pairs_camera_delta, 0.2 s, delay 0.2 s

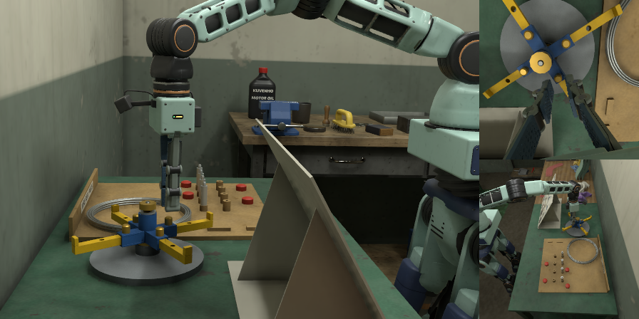R -125 68 1020, -4 98 21, -35 -21 92, 22. Base. Camera 1249, 4 -98 -21

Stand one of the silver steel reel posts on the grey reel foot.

position x=+12 y=-26 z=+38 rotation rx=-0.7 ry=-1.0 rz=+2.0 grip=+4 | base forward=+0 left=+0 turn_left=+0.0
